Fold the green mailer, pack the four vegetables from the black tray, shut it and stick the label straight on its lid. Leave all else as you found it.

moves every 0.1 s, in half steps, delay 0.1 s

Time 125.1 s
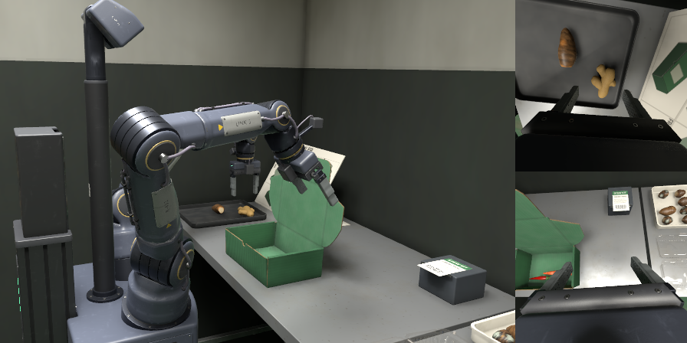C512 R531572526551581529549500413110e448530453 L485622706500600500589500546083e438550645

L504550498499504498500
L501542497
L499538498
L499532498
L498528496
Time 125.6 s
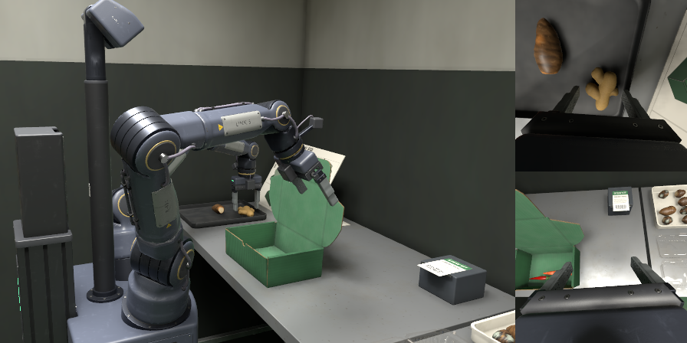C512 R532572527551581529549500413110e448530453 L486635706500600500590500543080e440554647

L499516498
L497504499500500500503
hold
L499498498500500500497
hold
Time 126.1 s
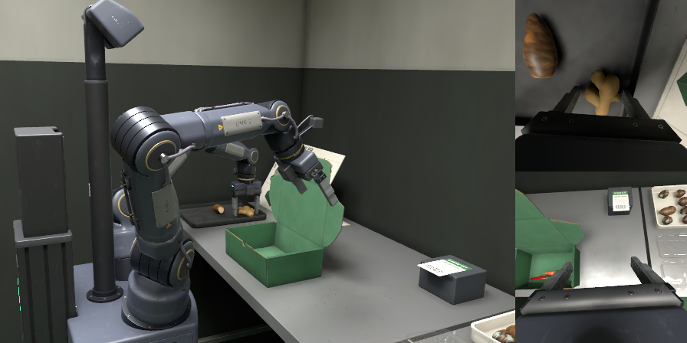C512 R532572527551581529549500413110e448530453 L486638706500600500590500543080e440554647

L499498498500500500497
hold
L497498499502500499497
hold
L500498500500500500497
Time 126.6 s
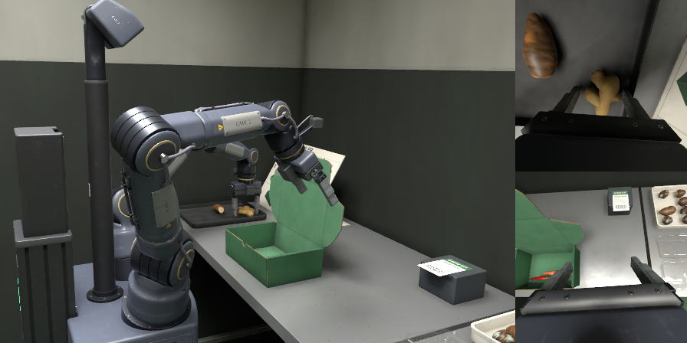C512 R532572527551581529549500413110e448530453 L486638706500600500590500543080e440554647

L500498500
hold
L497498499500500500497
hold
L499498498500500500497
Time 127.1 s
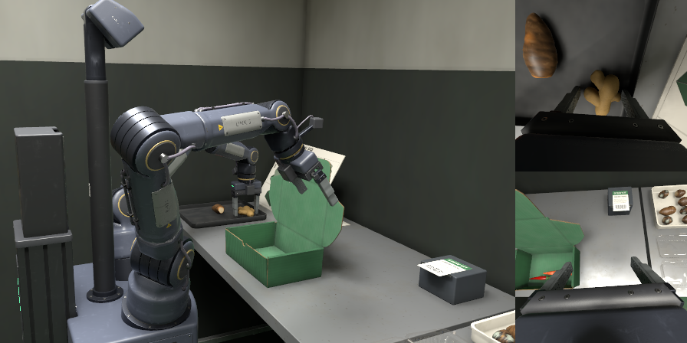C512 R532572527551581529549500413110e448530453 L486638706500600500590500543077e440554647

hold
L499498498500500500497
hold
L499500498500500500497
hold
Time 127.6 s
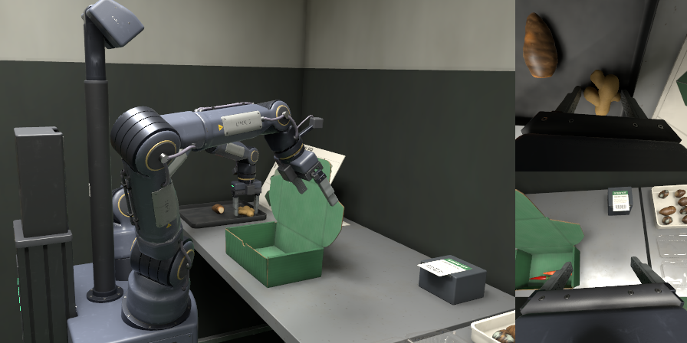C512 R532572527551581529549500413110e448530453 L486638706500600500590500543067e440554647

L497498499500500500497
hold
hold
L499498498500500500497
hold
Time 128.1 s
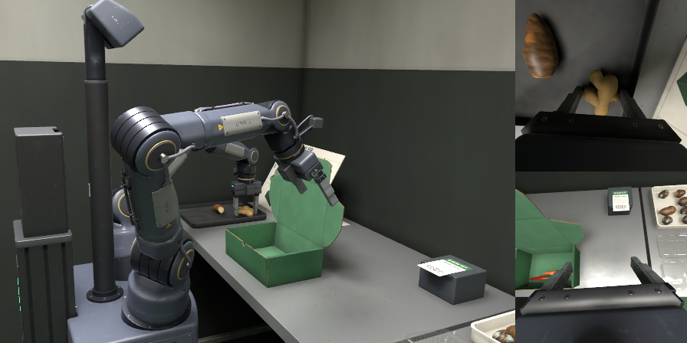C512 R532572527551581529549500413110e448530453 L486638706500600500590500543066e440554647

L499498498502500499497
hold
L500498500500500500500
hold
hold
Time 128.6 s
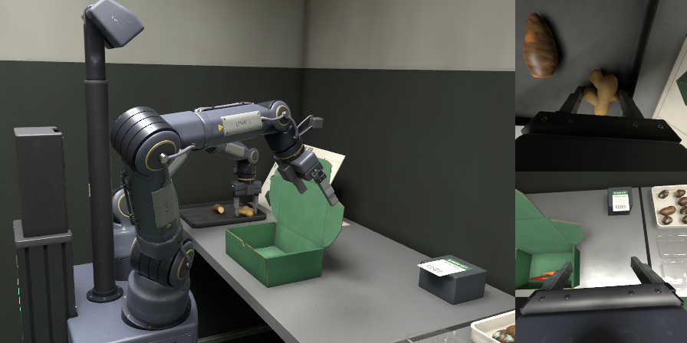C512 R532572527551581529549500413110e448530453 L486638706500600500590500543065e440554647

hold
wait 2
L497476499
L497450495
L495424482
L493414463
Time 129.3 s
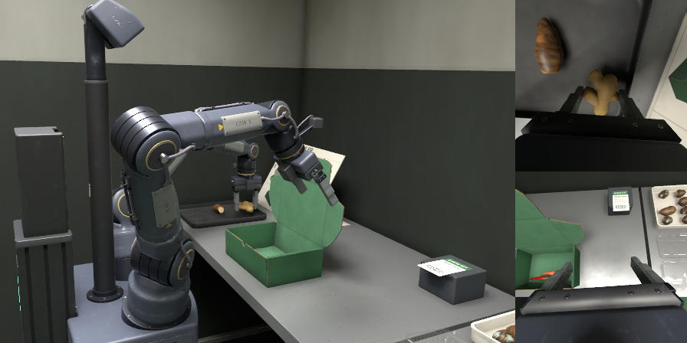C512 R532572527551581529549500413110e448530453 L485629704500600500590500543065e438550645

L485430431
L479452400500498500500
L474468386
L472474378
L472478383
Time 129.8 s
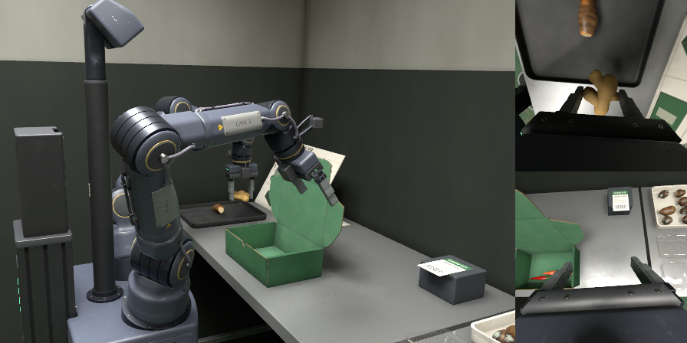C512 R532572526551581529549500413110e448530453 L481617682501600501590499544065e429533632

L477478383498498501500
L486478378
L499480377
L518486383500498500500
L536492382
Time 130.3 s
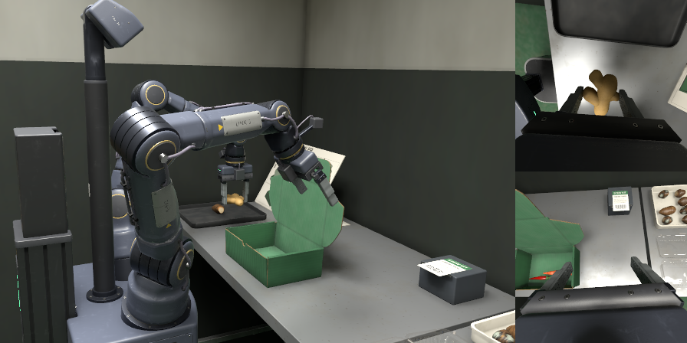C512 R532572526551581529549500413110e448530453 L478612649500600500589500545065e414522619

L551494385
L562496388
L566498391498498501500
L564500396e554508473
L560510401
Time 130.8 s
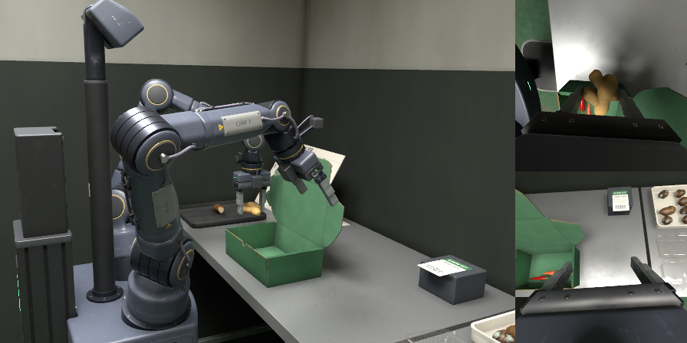C512 R532572526551581529549500413110e448530453 L493611619500600500589500546065e420521610

L551524415
L534548445
L517568473
L505580493
L500580500
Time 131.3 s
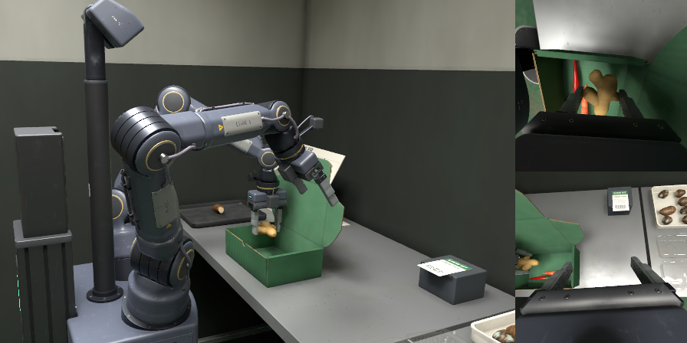C512 R532572526551581529549500413110e448530453 L504625603500600500589500546065e437526603

L498568501
L496548500
L496526500
hold
hold
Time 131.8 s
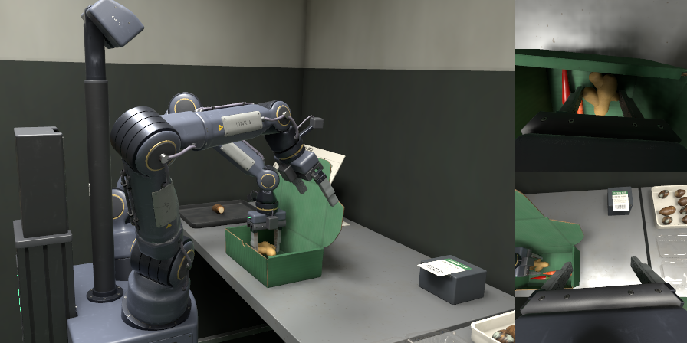C512 R532572526551581529549500413110e448530453 L503637603500600500589500546065e443529603

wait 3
L498498501
hold
hold
L498498501502498499514
hold
L498498501500500500500
hold
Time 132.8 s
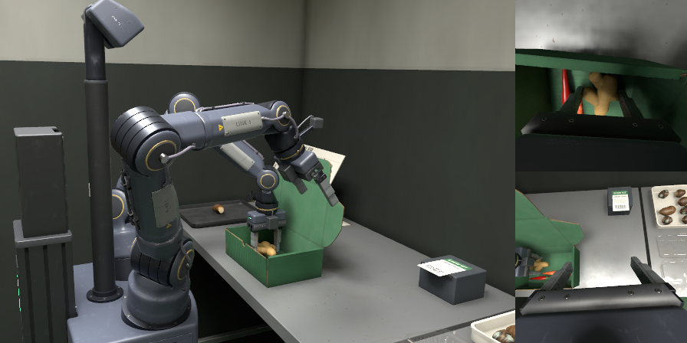C512 R532572526551581529549500413110e448530453 L504637603500600501588500547068e442529603

L498500501
hold
L497484499
L498458501
L498426501
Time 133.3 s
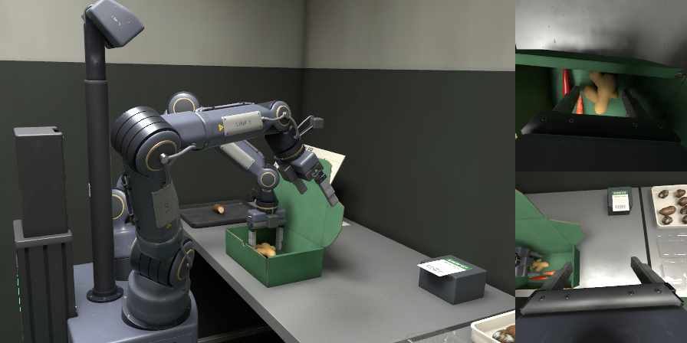C512 R532572526551581529549500413110e448530453 L504635603500600500588500547079e442529603

L498400501
L487398518
L466418551500498500500
L447450582
L437480601500496500500
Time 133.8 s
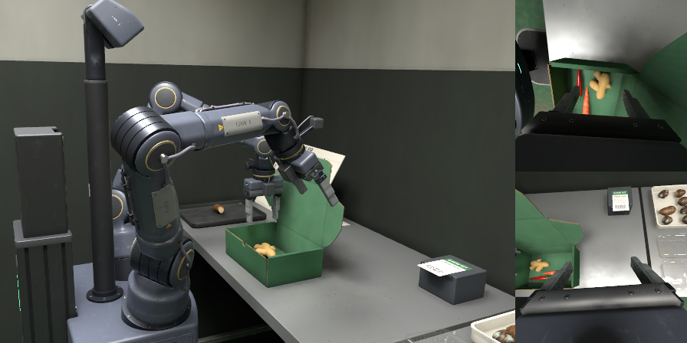C512 R532572526551581529549500413110e448530453 L497611613501600500588499547079e425521607

L431498606500496500497
L432504608500496500500
L432504613501496502500
L437502610501496502497
L442502614500496500500
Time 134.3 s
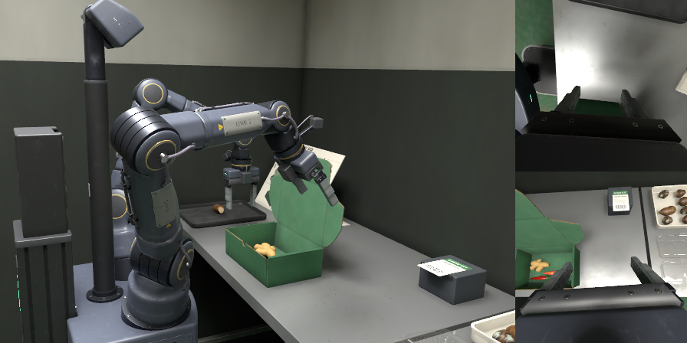C512 R532572526551581529549500413110e448530453 L481611640500600500586500550073e415520615

L449506615500496500497
L457510617500496500500
L462512621503496501497
L466512621503496501500
L464512622500496500497
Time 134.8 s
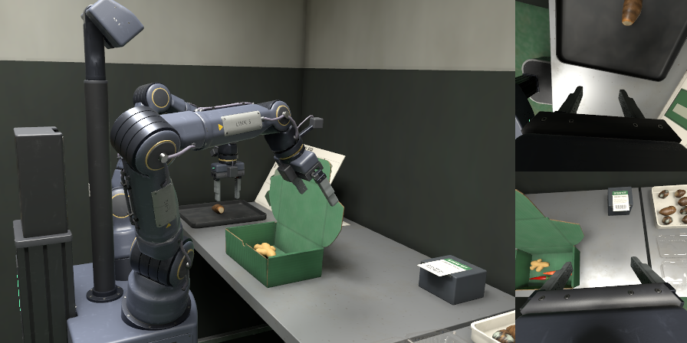C512 R532572526551581529549500413110e448530453 L468614676500600500584500554067e416525626

L463510620
L463510623502496499497
L468510609
L474510590502498499497
L482506562
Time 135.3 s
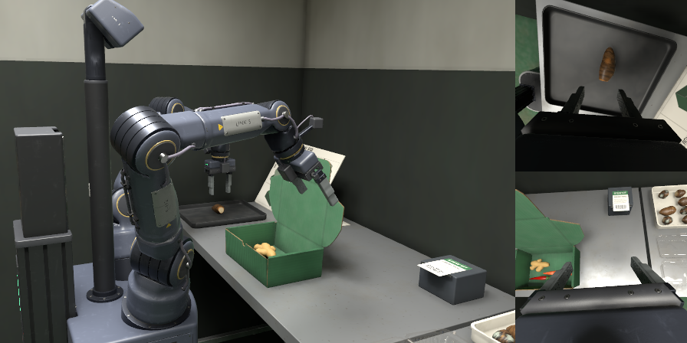C512 R532572527551581529549500413110e448530453 L459617706500600500583500556058e423537640

L491502530502498499496
L498500508
L500498500
hold
hold
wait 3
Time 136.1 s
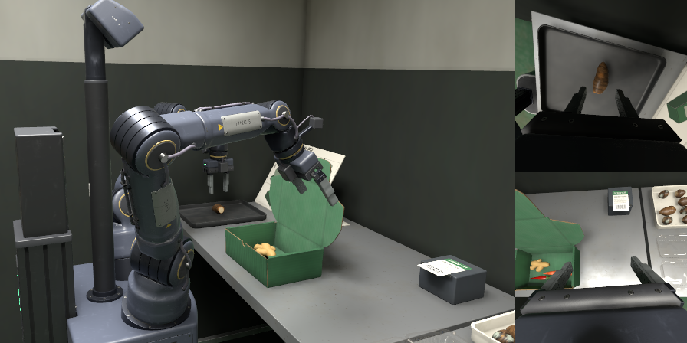C512 R532572527551581529549500413110e448530453 L458618711501600501582499557054e424539643

hold
L502532495499516503500
L504564491499530503500
L503570494500522500500
L498556496500510500500
L499548498
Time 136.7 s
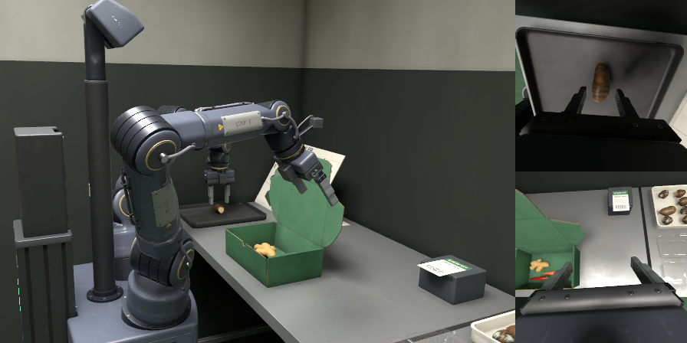C512 R532572527551581529549500413110e448530453 L459630710500600500590500544054e426542645

L499544498
L499524498
L499506498
L499498498
L499498498500500500497
hold
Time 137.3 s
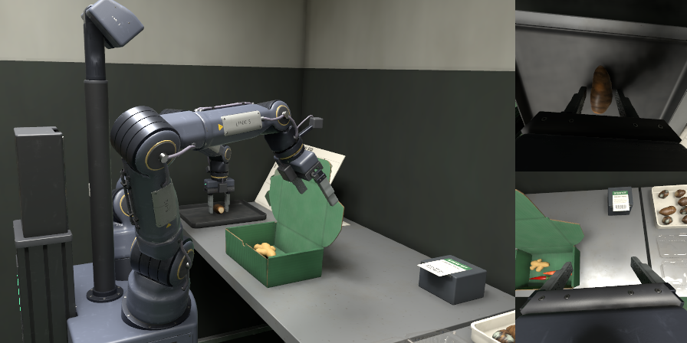C512 R532572527551581529549500413110e448530453 L459638710499600500590501543054e427545647

hold
hold
L497498499500500500497
hold
L499498498502500499497
hold
